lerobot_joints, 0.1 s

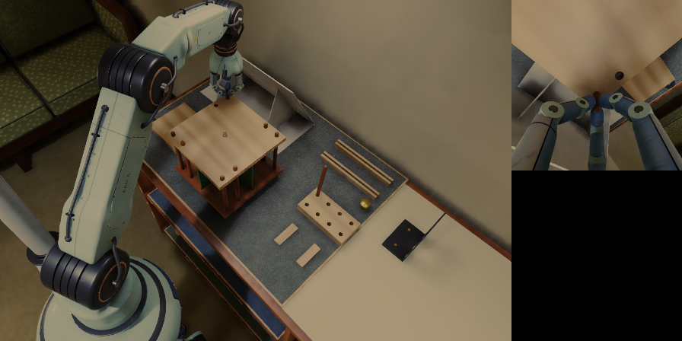R joints -23 39 68 1 69 -82, 562 252 1084, 0 4 -100, -26 96 4, 7, tips 0 -10 146, 10 5 147, -10 6 147. Torso joints 322. Base. Camera 62 -398 1876, 38 40 -83, 73 -69 0
{"j1.pos": -23.5, "j2.pos": 38.8, "j3.pos": 68.2, "j4.pos": 0.8, "j5.pos": 68.5, "j6.pos": -82.2, "grip.pos": 5, "thumb_x.pos": 0.0, "thumb_y.pos": -10.5, "thumb_z.pos": 146.4, "index_x.pos": 10.5, "index_y.pos": 5.4, "index_z.pos": 147.0, "middle_x.pos": -9.8, "middle_y.pos": 5.9, "middle_z.pos": 147.3, "t1.pos": 321.6, "forward.pos": 0.0, "left.pos": 0.0, "turn_left.pos": 0.0}

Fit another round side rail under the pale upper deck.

{"j1.pos": -23.5, "j2.pos": 39.3, "j3.pos": 69.5, "j4.pos": 0.8, "j5.pos": 66.6, "j6.pos": -82.3, "grip.pos": 0, "thumb_x.pos": 0.0, "thumb_y.pos": -2.3, "thumb_z.pos": 142.3, "index_x.pos": -2.2, "index_y.pos": 0.3, "index_z.pos": 140.3, "middle_x.pos": 3.7, "middle_y.pos": -1.4, "middle_z.pos": 139.4, "t1.pos": 321.6, "forward.pos": 0.0, "left.pos": 0.0, "turn_left.pos": 0.0}
